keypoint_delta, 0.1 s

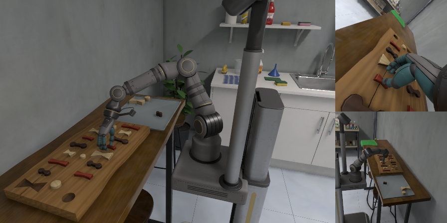R -241 521 758, 0 100 0, -46 0 -89, 22, tips 12 22 104, 20 57 105, 6 56 105. Base. Camera 580, 0 43 90, 100 -1 0

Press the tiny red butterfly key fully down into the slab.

R501489509507500510494500490t501491500i500508500m500509500 B500500500
